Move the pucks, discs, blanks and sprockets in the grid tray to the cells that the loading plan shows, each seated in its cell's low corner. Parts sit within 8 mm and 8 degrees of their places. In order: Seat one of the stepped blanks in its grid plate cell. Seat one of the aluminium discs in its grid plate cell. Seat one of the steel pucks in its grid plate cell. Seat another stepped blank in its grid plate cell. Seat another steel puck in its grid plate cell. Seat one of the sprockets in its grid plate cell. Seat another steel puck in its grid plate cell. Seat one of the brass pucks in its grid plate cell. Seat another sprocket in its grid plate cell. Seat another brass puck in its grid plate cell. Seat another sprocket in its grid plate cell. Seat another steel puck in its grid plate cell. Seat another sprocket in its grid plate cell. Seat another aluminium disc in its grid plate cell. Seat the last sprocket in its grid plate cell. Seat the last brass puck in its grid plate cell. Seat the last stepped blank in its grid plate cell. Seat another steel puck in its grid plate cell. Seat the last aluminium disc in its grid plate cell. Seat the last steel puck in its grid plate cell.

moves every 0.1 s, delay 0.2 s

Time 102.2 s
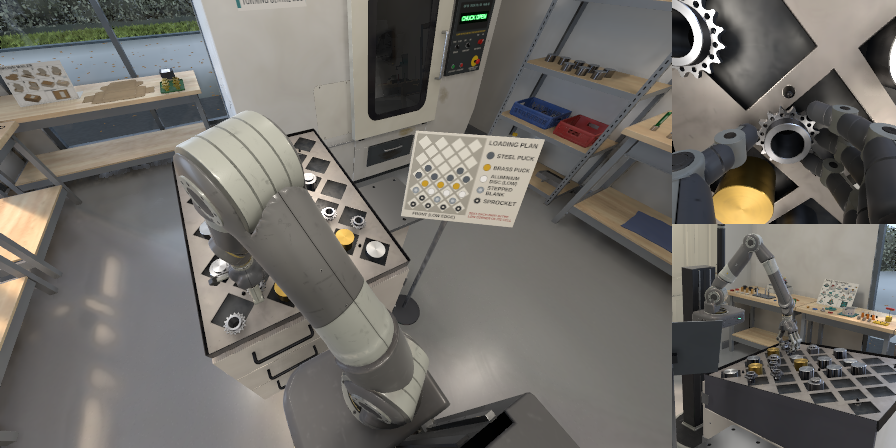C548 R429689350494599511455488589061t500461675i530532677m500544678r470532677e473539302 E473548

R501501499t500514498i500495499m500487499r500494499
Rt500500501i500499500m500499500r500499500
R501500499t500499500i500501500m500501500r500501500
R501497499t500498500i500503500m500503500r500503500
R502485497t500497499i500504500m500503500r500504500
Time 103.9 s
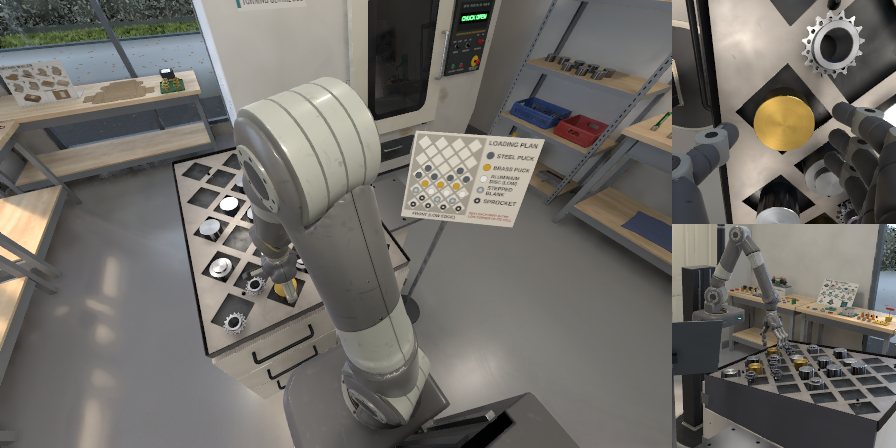C548 R456681349494599511455488589096t500440676i530558678m500559678r470558678e491530297 E473548

R498525503t500512500i500489500m500488500r500488500
R498523503i500489500m500488500r500488500
R499513502t500509500i500488500m500488500r500488500
R501505500t500511500i500488500m500488500r500488500
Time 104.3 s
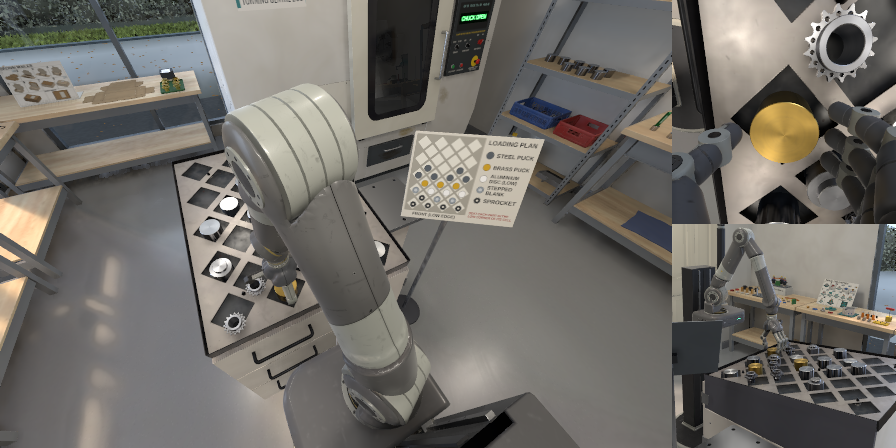C548 R455687350495599510455489589083t500446676i530551678m500552678r470551678e487533301 E473548

Rt500506500i500488500m500493500r500488500
Rt500499500i500494500m500499500r500494500
Rt500510499i500498499m500493499
Rt500522496i500494498m500487498r500495498
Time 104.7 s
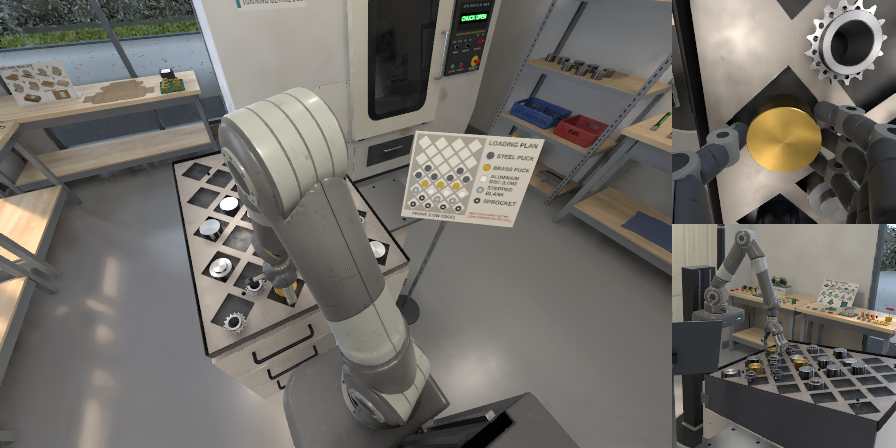C548 R455690350495599511455488588072t500451676i530537678m500546679r470537678e485534303 E473548

R500500500t500531493i500489497m500482497r500490497
R500499501m500481497
R500497501t500531492i500486497m500477496r500488498
R499494501
R500488501i500487497
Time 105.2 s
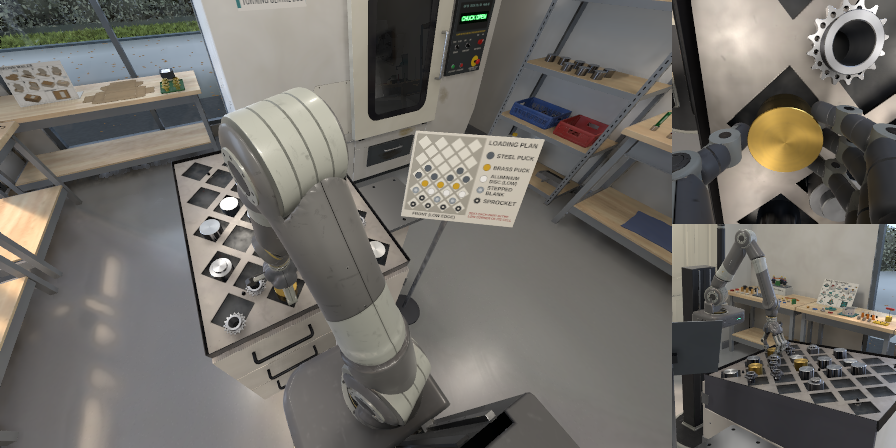C548 R455690350495599511455488588069t500454676i530536677m500547678r470535677e485534303 E473548

R500480501
R500471500m500479496
R498459500
R491460507
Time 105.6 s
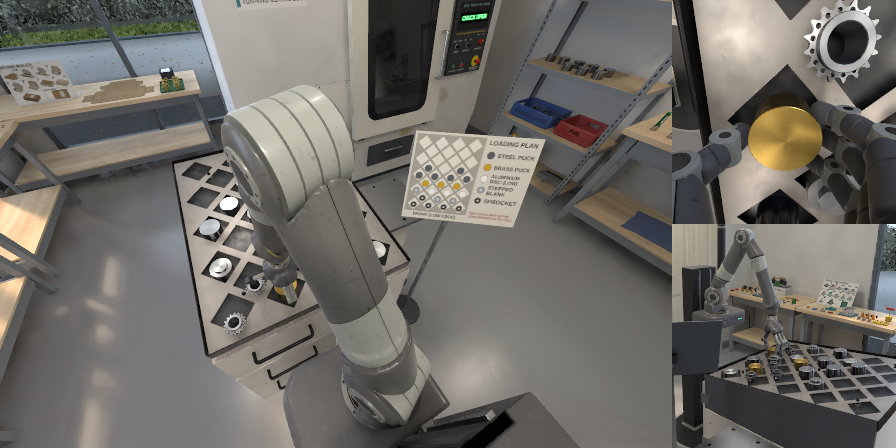C548 R455685350495599510455488589069t500454676i530535678m500546678r470535678e489531299 E473548

R482468516
R472478526
R465483533
R464487535
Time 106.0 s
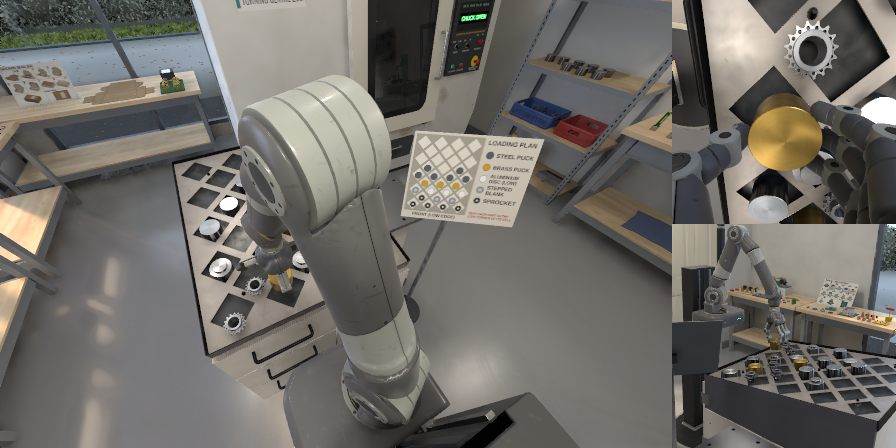C548 R450672355495599510455489589069t500454676i530535678m500546678r470534678e491530296 E473548

R464489534
R464489534
R464488534
R464487534
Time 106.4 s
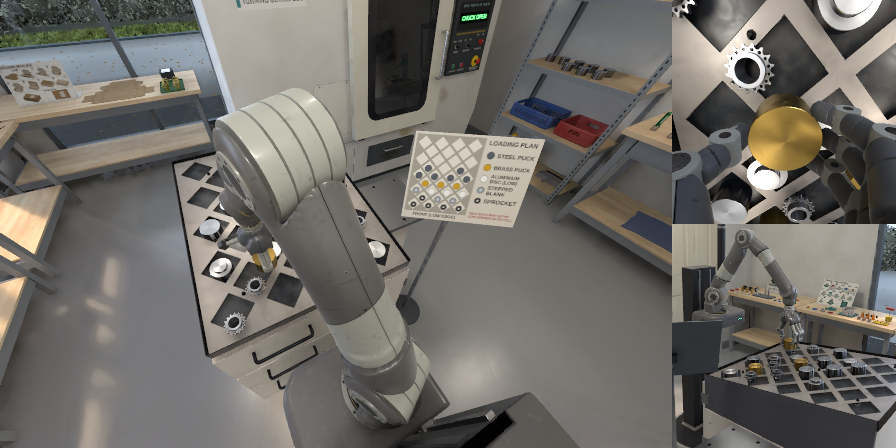C548 R434669370496599510455489589069t500454676i530535678m500546678r470535678e480537305 E473548

R464487534
R464487535
R465489533
R472495526
